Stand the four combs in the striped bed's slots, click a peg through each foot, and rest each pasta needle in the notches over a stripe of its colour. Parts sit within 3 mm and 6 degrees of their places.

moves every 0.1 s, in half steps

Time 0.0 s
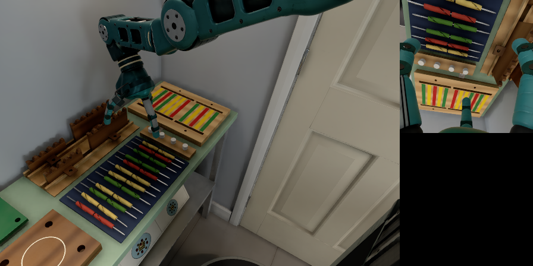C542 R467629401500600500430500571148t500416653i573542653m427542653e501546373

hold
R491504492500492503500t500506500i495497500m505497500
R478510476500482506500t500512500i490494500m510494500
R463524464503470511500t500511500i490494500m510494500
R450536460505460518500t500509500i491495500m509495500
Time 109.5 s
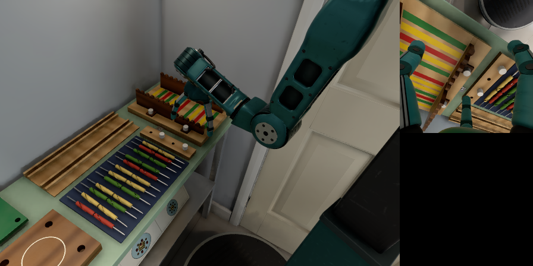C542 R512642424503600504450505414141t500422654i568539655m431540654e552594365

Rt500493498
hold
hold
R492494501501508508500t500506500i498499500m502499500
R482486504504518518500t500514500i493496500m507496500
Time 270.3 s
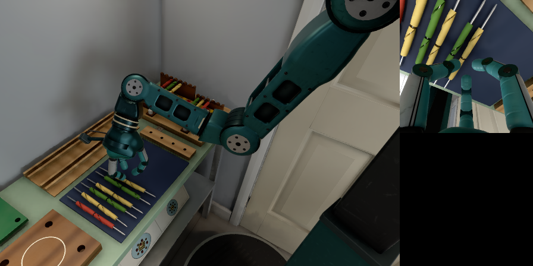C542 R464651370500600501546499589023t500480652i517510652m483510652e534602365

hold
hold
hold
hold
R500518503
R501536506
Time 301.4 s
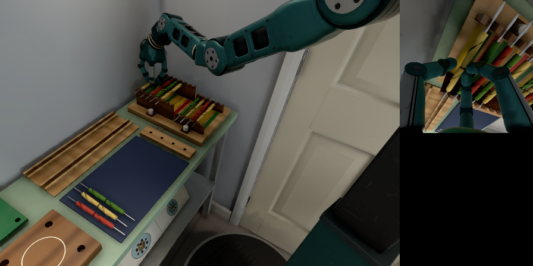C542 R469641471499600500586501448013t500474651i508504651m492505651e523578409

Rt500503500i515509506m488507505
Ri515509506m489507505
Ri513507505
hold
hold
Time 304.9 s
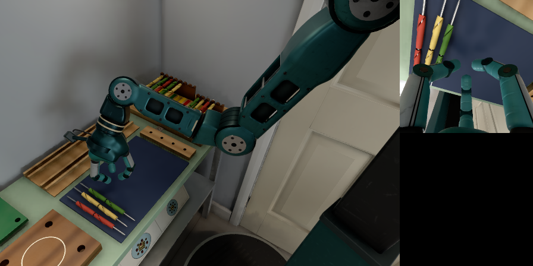C542 R456648362500600501557499582022t500480653i517510652m483510652e530601363

R492520441497482500500
R497514470
R500504490499496502500
R500500500
hold
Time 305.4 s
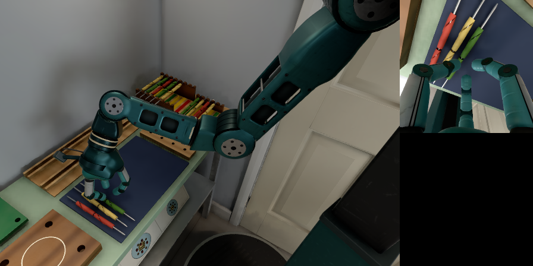C542 R455651354500600500549500587022t500480653i517510652m483510652e529601361

R499504502
R497518500500504500500
R497532500500508500500
R500538500
R502532501
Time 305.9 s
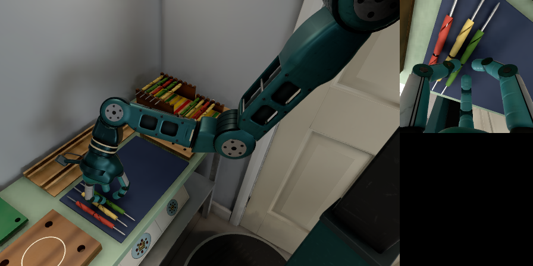C542 R454656354500600500552500585022t500480653i517510652m483510652e529601361

R503520502
R502510504
R502504504
hold
hold
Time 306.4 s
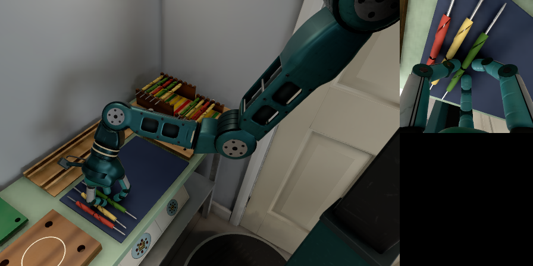C542 R455659354499600500552500585022t500480652i517510652m483510652e530601361

Rt500501500
Rt500505500i496498500m504498500
hold
Rt500505500
Rt500499500i496497500m504497500
Ri495497500m505497500
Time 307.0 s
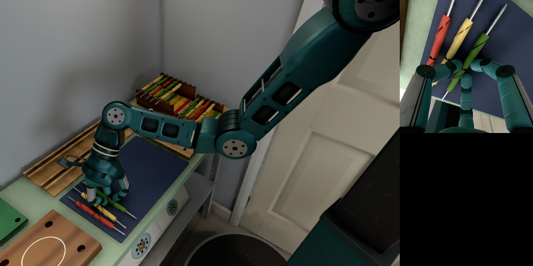C542 R455659354499600500553501585017t500483653i514508653m486508653e530601361

hold
Ri494497499m505497499
Ri494497499m505497499
Rm505497499
Ri494497499m505497499
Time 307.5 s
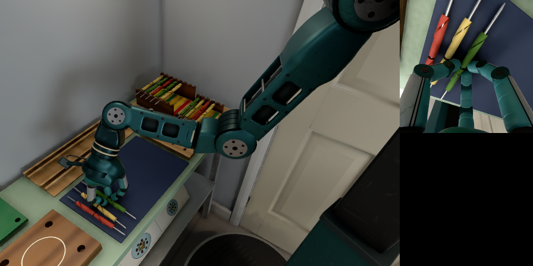C542 R455659354499600500553500585011t500480653i509505653m491505653e530601361

Rt500502499m505497499
R501506498t500509497i491495495m509495495
Rt500518491i480489486m519489486
Rt500527485i471483475m528484475
Rt500527484i471483474m529484475
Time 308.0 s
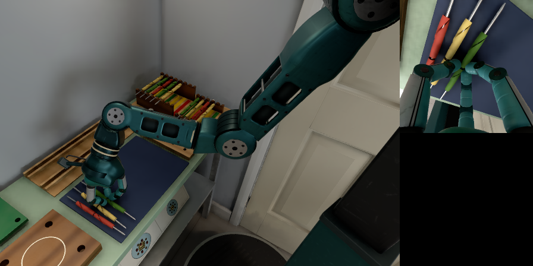C542 R455659354499600500553500585005t500481653i506503652m494503651e530601361

hold
R503502502
R503498502
R502490501
R500482500t500524486i473485477m526485478
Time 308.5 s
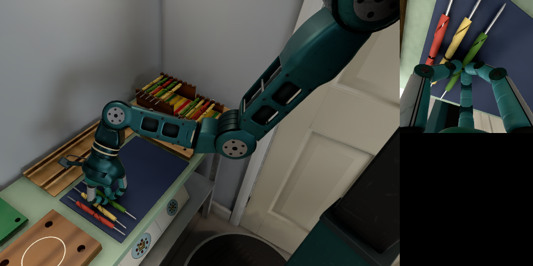C542 R455658354500600500553500585003t500483652i506503651m495503651e530601361

R498472499t500523487i474485478
R500464500
R502470501
hold
hold
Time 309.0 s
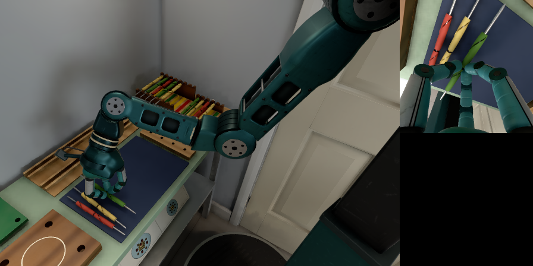C542 R455652355500600500552500585003t500483652i506503651m495503651e530601361

R500500500
hold
R505480506500504500500
R515456516500512503500
R536446542502524504500
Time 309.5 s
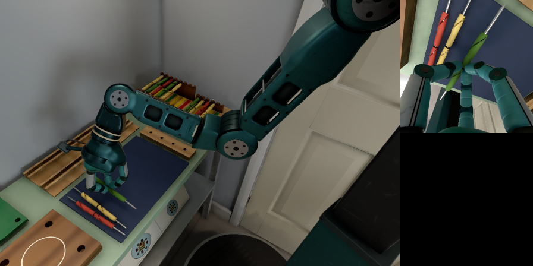C542 R456648356499600500555500583003t500483652i506503651m495503651e531601361

R561452569504536505500
R582468590504546508500
R592484600503552510500
R596496605502556511500
R596498605502558511500
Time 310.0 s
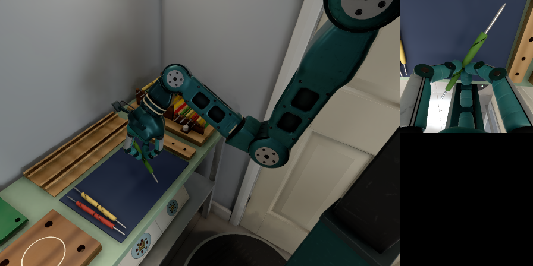C542 R478640381491600504586506551003t500483652i506503651m495503651e552606361

R595500607503560512500
R594502608502560514500
R594504608499560514500
R592504607499560514500
R591504609499560514500
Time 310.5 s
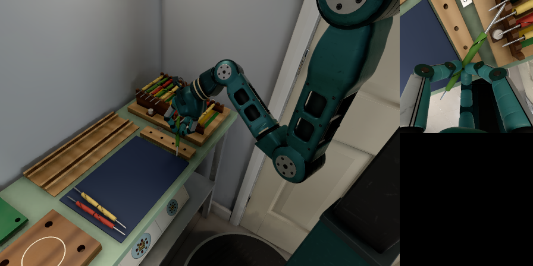C542 R501640408481598510598519501003t500483652i505503651m495503651e565607352

R592506607498558513500
R592508607496554515500
R592508607496550515500
R582516597496544512500
R567526581496536509500
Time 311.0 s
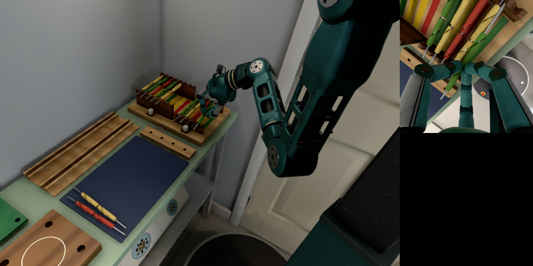C542 R523643433474595514586530459003t500483652i505503651m495503651e562607353

R543536553498522506500
R519540524
R504532505501502498500
hold
hold
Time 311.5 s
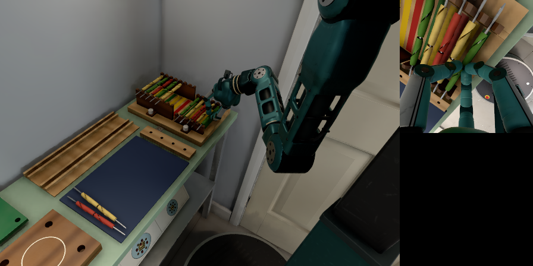C542 R526650438473595516583531453003t500483652i505503651m495503651e561607356

hold
Rt500522488i475486479m524486480
Rt500515493i485491488m515491489
Rt500504499i501501498m499501498
Rt500498501i511506501m489506501
Rt500498501m489506502
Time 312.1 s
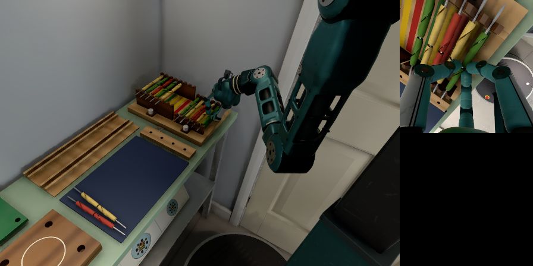C542 R526649438474595516583531453011t500482653i510506651m490506651e561607355

Rt500498500i509505502m490506502
Rm495503501
Rm499501500
hold
Rt500501500
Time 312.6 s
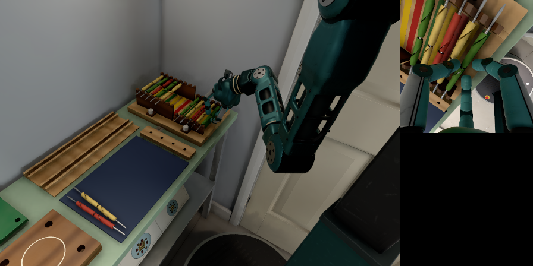C542 R527649438474595516583531453023t500480652i517510652m483510652e561607355

hold
hold
hold
R501494498
R501488498
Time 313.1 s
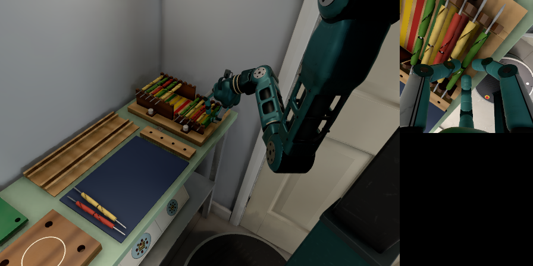C542 R527649438474595516583531453022t500481653i517510652m483510652e561607355

R504478498
R504470498
R505462496
R505462496
R504476498
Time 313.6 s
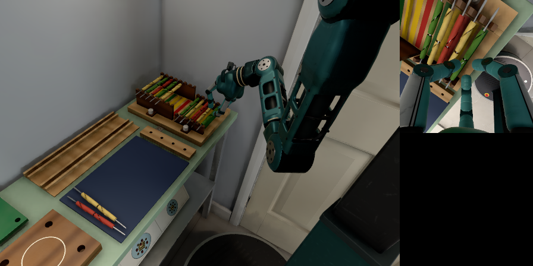C542 R528641437474595516583531453022t500481652i517510652m483510652e561607356

hold
hold
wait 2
R482496481501492498500
R464494458502484494500
R441498433504474491500
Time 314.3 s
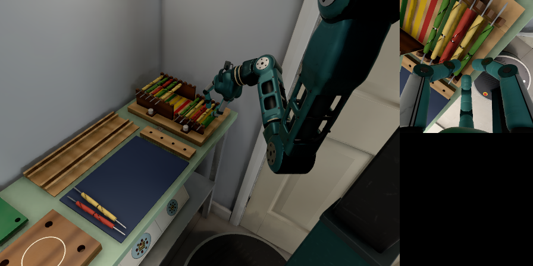C542 R526640435474595515585530456022t500481652i517510653m483510652e561607354

R427504417506466489500
R414506408505458486500
R412508404504452485500
R412510401504450485500
R412510398502448487500
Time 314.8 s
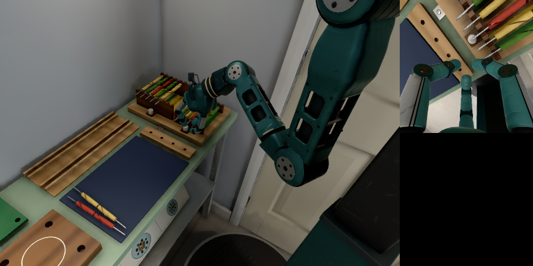C542 R504641410482598512598519494022t500481652i517510653m483510652e566607349

R409510398502446487500
R408510400500444487500
R408512400500444487500
R408512403500444487500
R406512402497444488500
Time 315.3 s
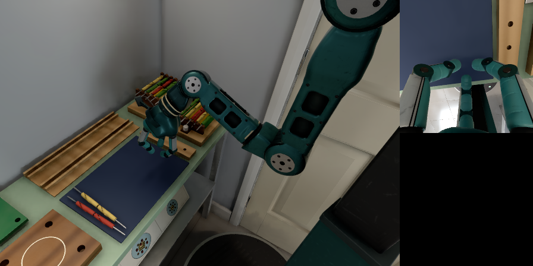C542 R484644387489599508593507536022t500481652i517510653m483510652e559607358

R406510402496446489500
R408510400494448491500
R412512401494450491500
R418514406495456494500
R427514415495462494500
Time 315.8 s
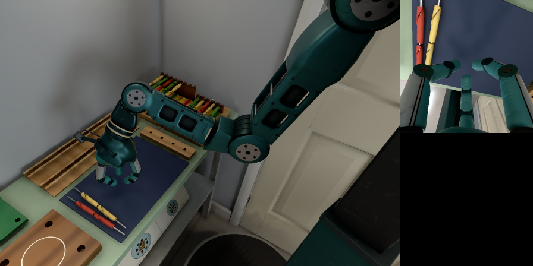C542 R461647361497600503568500574022t500481652i517510653m483510652e536603361

R442516434495472496500
R459516454497482498500
R480512477497490500500
R492504494497496500500
R499500502
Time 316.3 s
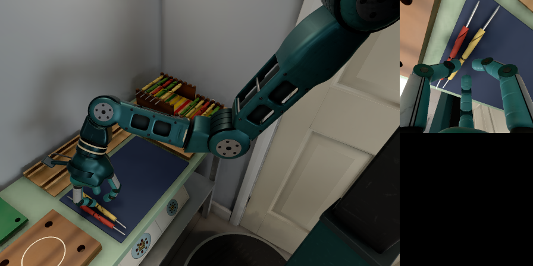C542 R451651348500600500552500585022t500481652i517510653m483510652e525599359

hold
R500504500
R500520500500506500500
R500538503500510500500
R500540503
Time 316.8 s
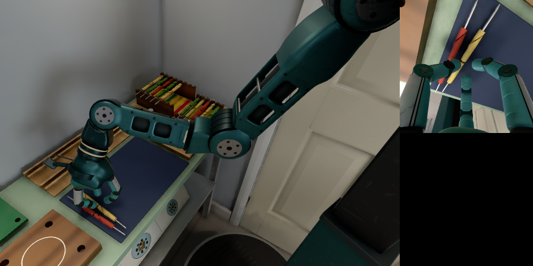C542 R450655349500600500556500583022t500481652i517510653m483510652e526599359

R502534504
R502520504
R505510506
R504506505t500499500
hold
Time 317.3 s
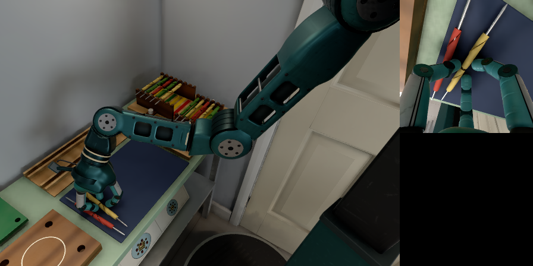C542 R451659350500600500556501583021t500481652i516509652m483510652e526600359

hold
Rt500504500i497498500m503498500
hold
Rt500504500i497498500
Rt500499500i496498500m499500500
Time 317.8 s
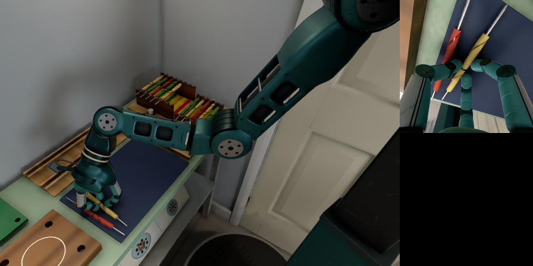C542 R451659350499600500556501583018t500482653i514508653m485509652e526600359

Ri496498500
Ri496497500
Ri496497500
Ri495497500
hold
Ri495497500
Rt500506497i493496496m506497497
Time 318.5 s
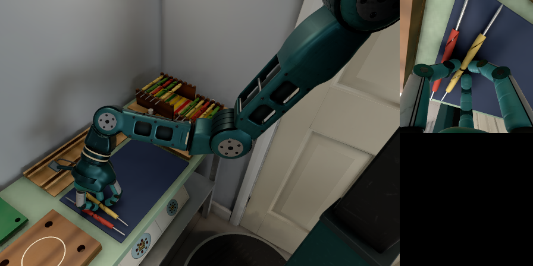C542 R450659350499600500556500583016t500480653i510506653m484509652e526600359

Rt500516492i483490488m518490490
Rt500524487i473484478m527485481
Rt500526486i473484477m523487483
Rt500525486m521488483
hold
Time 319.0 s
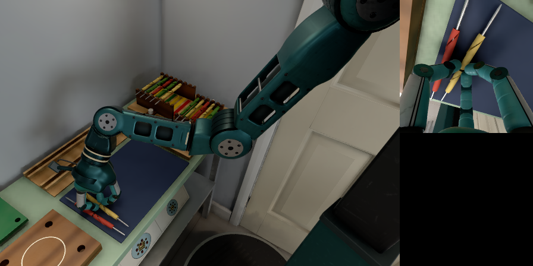C542 R451659350500600500556500583005t500482652i505503650m493504648e526600359

R503504500
R503500500
R503492500
R503484500
R500472500
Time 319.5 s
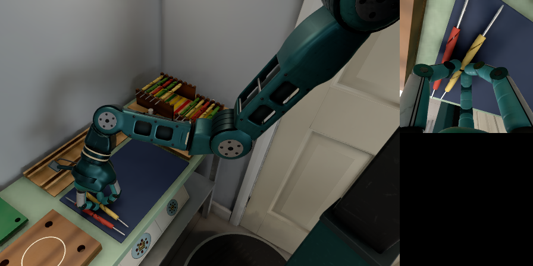C542 R451658350500600500556500583004t500481652i505503650m494504648e527600359

R500464500
R497468500
R500484500
hold
R500500500
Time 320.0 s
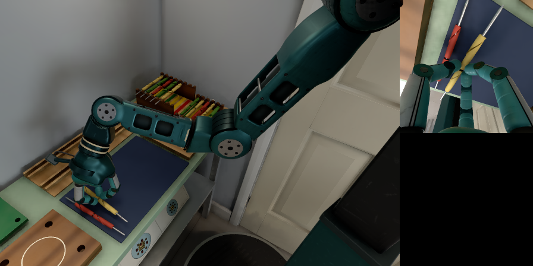C542 R451652350500600500556500583004t500481652i505503650m494504648e527600359

hold
R502486507500504500500
R507462518500510503500
R515438536502518504500
R524426558504528505500
